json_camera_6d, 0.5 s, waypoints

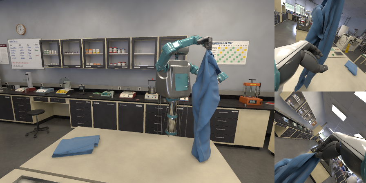R 555 -328 979, 2 91 -41, 21 -41 -89, 0, tips 14 37 125, 21 47 125, 2 47 125. L 627 -52 1176, -86 45 24, 18 -17 97, 36, tips 15 -21 125, 21 -72 126, 4 -72 125. Base. Camera 778, 1 -98 -18
{"right": {"position": [0.555, -0.328, 0.979], "rotation": [0.978, 0.067, 0.198, 0.208, -0.408, -0.889], "gripper": 0.000, "thumb": [0.014, 0.037, 0.125], "index": [0.021, 0.047, 0.125], "middle": [0.002, 0.047, 0.125]}, "left": {"position": [0.627, -0.052, 1.176], "rotation": [-0.474, -0.878, -0.068, 0.182, -0.173, 0.968], "gripper": 0.036, "thumb": [0.015, -0.021, 0.125], "index": [0.021, -0.072, 0.126], "middle": [0.004, -0.072, 0.125]}, "base": [0.000, 0.000, 0.000]}

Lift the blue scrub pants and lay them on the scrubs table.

{"right": {"position": [0.555, -0.329, 0.980], "rotation": [0.978, 0.067, 0.198, 0.208, -0.408, -0.889], "gripper": 0.000, "thumb": [0.019, 0.067, 0.111], "index": [0.019, 0.029, 0.115], "middle": [0.006, 0.037, 0.120]}, "left": {"position": [0.611, -0.058, 1.150], "rotation": [-0.128, -0.771, -0.624, -0.073, -0.621, 0.781], "gripper": 0.036, "thumb": [0.015, -0.021, 0.125], "index": [0.021, -0.072, 0.126], "middle": [0.004, -0.073, 0.125]}, "base": [0.000, 0.000, 0.000]}
